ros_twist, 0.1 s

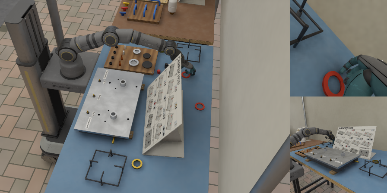R 712 68 -9, 0 0 -100, 100 0 0, 42, tips 13 2 99, 12 77 99, 5 37 62. Base. Camera 657 -1205 1229, -9 65 -76, 99 17 3

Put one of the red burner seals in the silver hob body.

twist: {linear: {x: -0.021, y: 0.002, z: 0.024}, angular: {x: 0.00, y: 0.00, z: 0.00}}
gripper: {position: 0.035}
thumb: {thumb_x: -0.001, thumb_y: 0.023, thumb_z: -0.027}
index: {index_x: -0.004, index_y: -0.025, index_z: -0.023}
middle: {middle_x: 0.000, middle_y: 0.000, middle_z: 0.000}
cmd_vel: {linear: {x: 0.000, y: 0.000}, angular: {z: 0.00}}
